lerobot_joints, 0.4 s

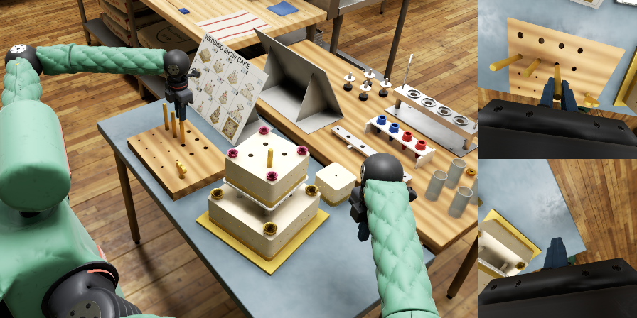R joints 114 61 -103 112 -76 93 -115, 697 -342 264, 0 0 -100, -26 -97 0, 0. L joints 107 75 -101 118 96 -92 43, 643 442 177, 0 0 -100, 0 -100 0, 14. Torso joints 536. Base. Camera 16 -749 1151, 45 60 -66, 81 -59 1
{"right_j1.pos": 114.5, "right_j2.pos": 61.4, "right_j3.pos": -103.2, "right_j4.pos": 112.0, "right_j5.pos": -76.4, "right_j6.pos": 93.1, "right_j7.pos": -115.2, "right_grip.pos": 0, "left_j1.pos": 106.6, "left_j2.pos": 74.5, "left_j3.pos": -101.5, "left_j4.pos": 117.9, "left_j5.pos": 95.6, "left_j6.pos": -91.6, "left_j7.pos": 42.9, "left_grip.pos": 13, "t1.pos": 535.6, "forward.pos": 0.0, "left.pos": 0.0, "turn_left.pos": 0.0}

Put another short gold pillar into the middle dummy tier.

{"right_j1.pos": 114.2, "right_j2.pos": 61.5, "right_j3.pos": -103.3, "right_j4.pos": 112.2, "right_j5.pos": -76.7, "right_j6.pos": 92.7, "right_j7.pos": -115.2, "right_grip.pos": 0, "left_j1.pos": 109.9, "left_j2.pos": 69.1, "left_j3.pos": -96.4, "left_j4.pos": 116.7, "left_j5.pos": 101.5, "left_j6.pos": -97.6, "left_j7.pos": 47.8, "left_grip.pos": 0, "t1.pos": 541.3, "forward.pos": 0.0, "left.pos": 0.0, "turn_left.pos": 0.0}
